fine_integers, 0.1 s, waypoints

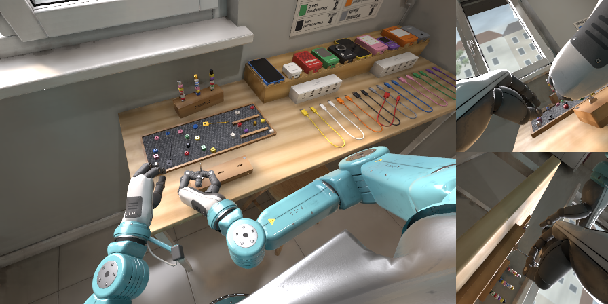R 455 -118 59, 85 -49 -19, 49 87 -3, 0, tips 18 39 106, 19 51 108, 7 45 65. L 485 -26 59, 64 -49 -59, -60 15 -78, 2, tips 15 -38 124, 21 -55 125, 4 -56 125. Base. Camera 166 -36 522, 52 -29 -80, -49 -87 0
45456,-11832,5919,4376,17270,-3965,0,1767,3880,10638,1937,5113,10775,686,4473,6474,48452,-2648,5948,-14166,21326,-12338,228,1491,-3819,12417,2103,-5532,12535,424,-5563,12536,0,0,0

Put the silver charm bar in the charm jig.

45418,-11903,5882,4370,17279,-3968,0,1835,4194,10513,1983,4763,10590,685,4475,6465,48530,-2632,5881,-14267,21355,-12278,234,1464,-3850,12425,2103,-5550,12541,427,-5591,12488,0,57,-4
